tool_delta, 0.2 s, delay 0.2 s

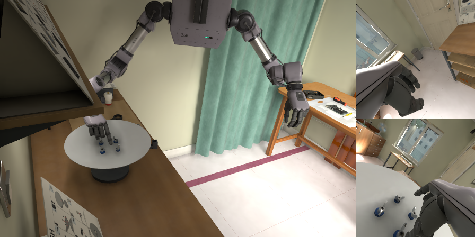R -260 677 938, 18 96 -24, 58 -30 -76, 67, tips 12 -9 124, 26 103 125, 5 44 74, -11 40 66, -27 38 59. L 528 550 988, 0 100 0, -15 0 99, 23, tips 15 -28 124, 22 -66 125, 5 -65 125, -11 -40 66, -27 -38 60. Base. Camera 857, 4 50 86, 100 -9 0

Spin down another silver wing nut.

R516513492500501500507t503493498i500502499m500500500r500500499l500500499 L499500500500500500501t500500500i500500500m500500500r500500500l500500500 B500500500
